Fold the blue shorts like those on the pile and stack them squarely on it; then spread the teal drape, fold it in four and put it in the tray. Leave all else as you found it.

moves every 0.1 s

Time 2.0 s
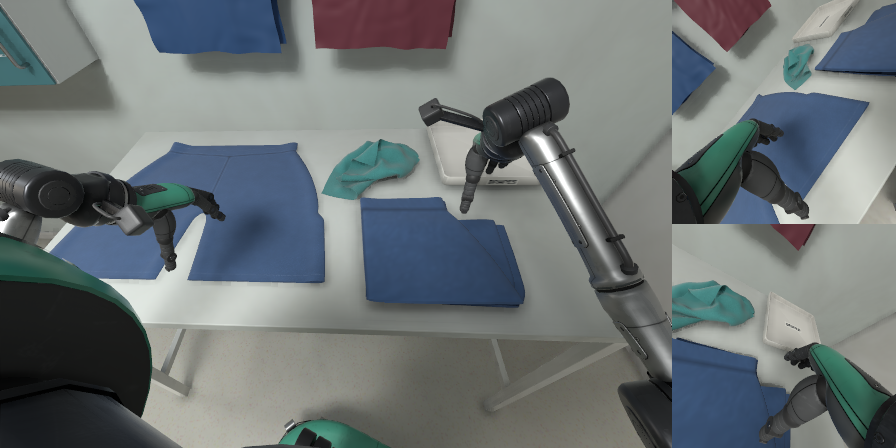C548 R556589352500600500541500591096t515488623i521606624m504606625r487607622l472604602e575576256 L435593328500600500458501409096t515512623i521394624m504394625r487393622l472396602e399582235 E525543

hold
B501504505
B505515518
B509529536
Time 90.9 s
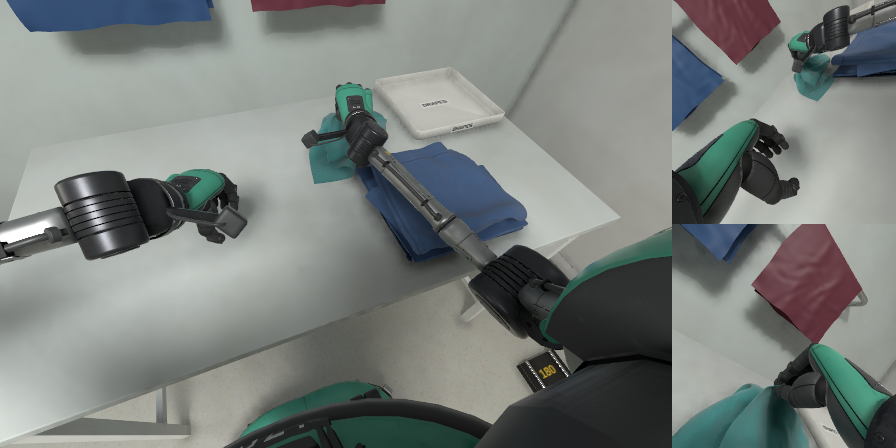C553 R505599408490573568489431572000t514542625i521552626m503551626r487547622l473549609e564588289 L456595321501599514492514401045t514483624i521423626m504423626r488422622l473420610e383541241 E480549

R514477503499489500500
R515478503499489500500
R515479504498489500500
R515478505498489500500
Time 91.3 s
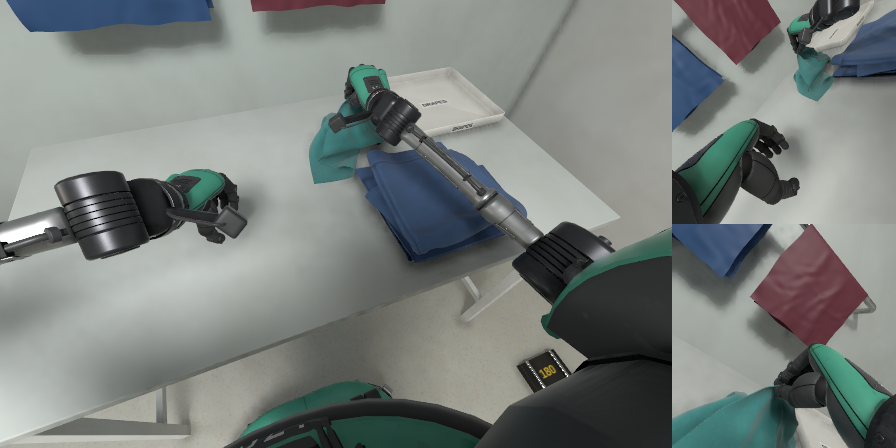C553 R510592409481574565479432571000t514542625i521552626m503551626r487547622l473549609e577581293 L456595320501599514492514401045t514483624i521423626m504423626r488422622l473420610e383541241 E480549

R515479505498488500500
R516479505498487500500
R517480505498486500500
R517481505498487500500
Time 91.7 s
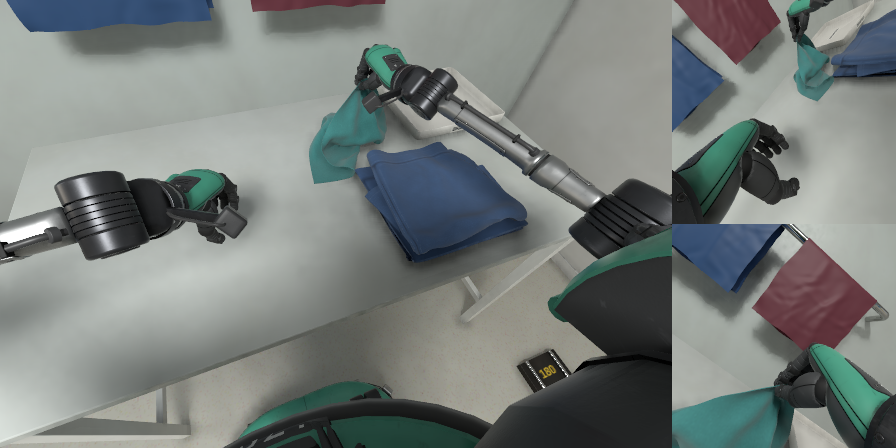C553 R515583411471575559467434567000t514542625i521551626m503551626r487547622l473549609e590566299 L456595320501599514492514401045t514483624i521423626m504423626r488422622l473420609e383541241 E480549

R515484504498489500500
R511488503499491499500
R510491503499494500500
R507495502499497500500
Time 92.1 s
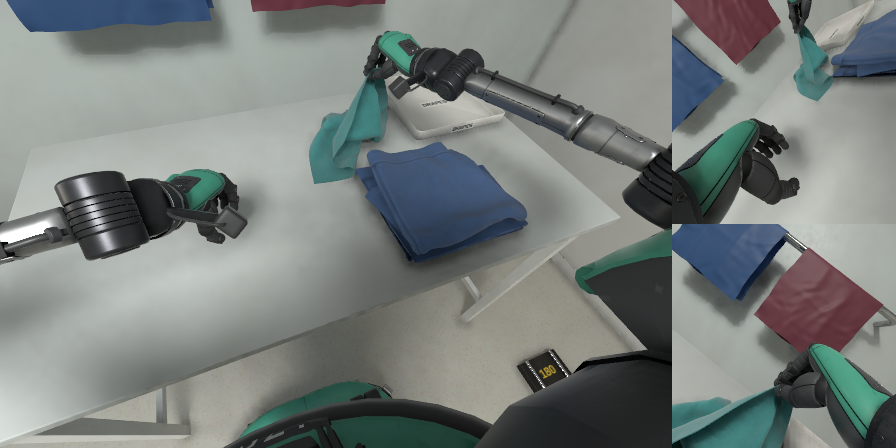C553 R521578412464576554458435564000t514542625i521551626m503551626r487547622l473549609e596550302 L456595320501599514492514401045t514483624i521423626m504423626r488422622l473420610e383541241 E480549

hold
hold
hold
hold
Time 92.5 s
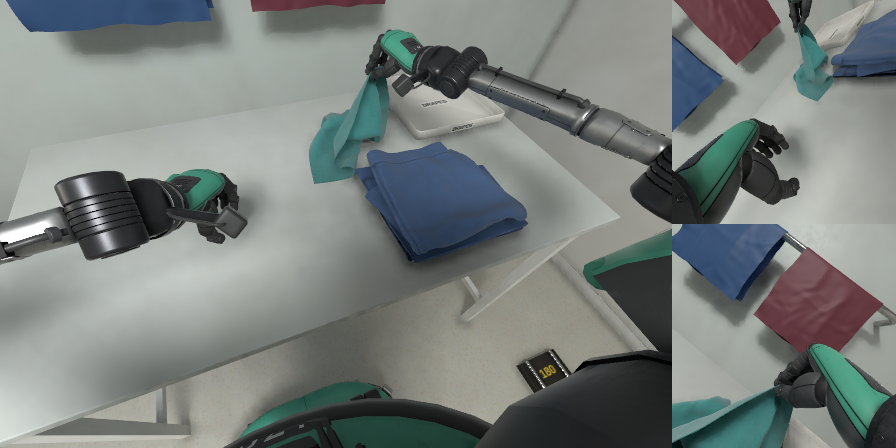C553 R521578412464577553457436564000t514542625i521551626m503551626r487547622l473549609e597548303 L456595320501599514492514401045t514483624i521423626m504423626r488422622l473420610e383541241 E480549

hold
hold
L505500506500499500500t501499500i500502500m500502500r500501500
L510501512499498500500t501496500i500503500r500502500l500502500
L516502520498496500500t500499500i500501500
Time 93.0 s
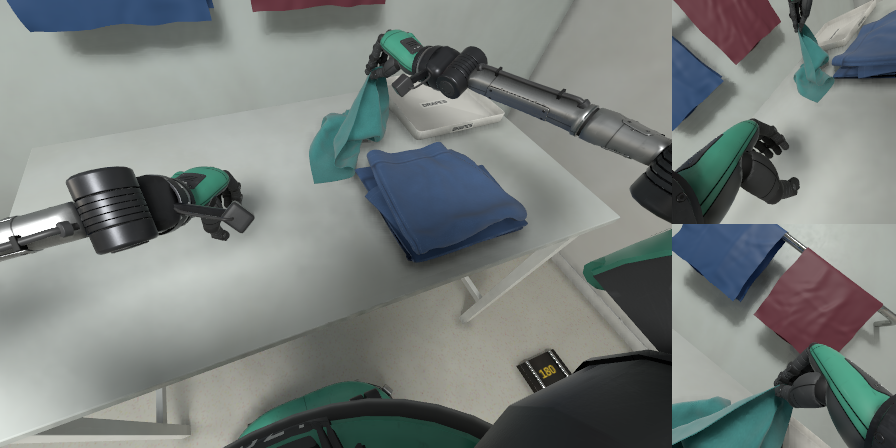C553 R521578412464577553457436564000t514542625i521551626m503551626r487547622l473549609e597548303 L458596323501599513493513401043t515482624i521425626m504424626r488423622l473421609e385542245 E480549

L521503526498495500500
L525505531498494500500t500501500
L526506534498494500500e532505537
L526507535498493499500e535504535
